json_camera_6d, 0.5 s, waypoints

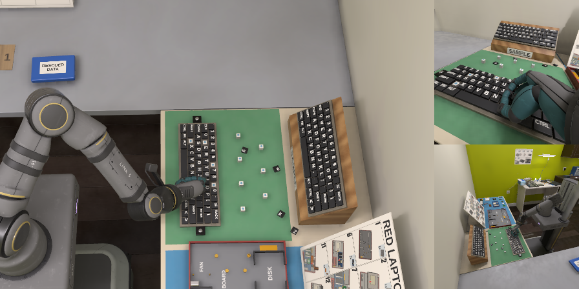R -65 90 1540, -3 -21 98, 100 1 3, 0, tips 16 34 90, 17 42 91, 5 36 61. Base. Camera 1443, 4 -43 -90
{"arm": {"position": [-0.065, 0.090, 1.540], "rotation": [0.014, -0.977, -0.214, 0.999, 0.007, 0.033], "gripper": 0.000, "thumb": [0.016, 0.034, 0.090], "index": [0.017, 0.042, 0.091], "middle": [0.005, 0.036, 0.061]}, "base": [0.000, 0.000, 0.000]}

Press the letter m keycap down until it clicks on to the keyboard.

{"arm": {"position": [-0.065, 0.093, 1.545], "rotation": [0.015, -0.977, -0.213, 0.999, 0.007, 0.035], "gripper": 0.001, "thumb": [0.016, 0.042, 0.085], "index": [0.018, 0.034, 0.086], "middle": [0.006, 0.036, 0.054]}, "base": [0.000, 0.000, 0.001]}
